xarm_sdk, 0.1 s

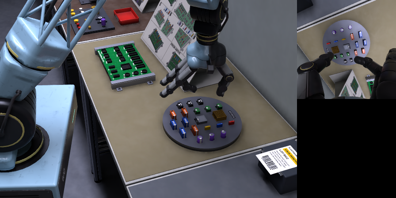R 547 331 150, 3 -1 -100, -100 6 -3, 59, tips 0 -51 176, 30 123 159, 0 32 161, -30 123 159. Camera 346 -684 919, 2 79 -62, 100 -3 0
arm.set_servo_cartesian([547.2, 330.5, 149.7, -178.3, -0.3, -93.6])
arm.set_gripper_position(328)
arm.move_thumb(0.0, -50.6, 175.5)
arm.move_index(30.3, 122.8, 158.8)
arm.move_middle(0.0, 31.5, 160.7)
arm.move_ring(-30.3, 122.7, 158.8)

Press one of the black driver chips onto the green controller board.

arm.set_servo_cartesian([524.7, 361.3, 120.5, -177.9, 0.0, -82.6])
arm.set_gripper_position(224)
arm.move_thumb(0.0, -39.6, 161.5)
arm.move_index(30.3, 124.3, 156.9)
arm.move_middle(0.0, 21.5, 159.7)
arm.move_ring(-30.3, 124.3, 156.9)
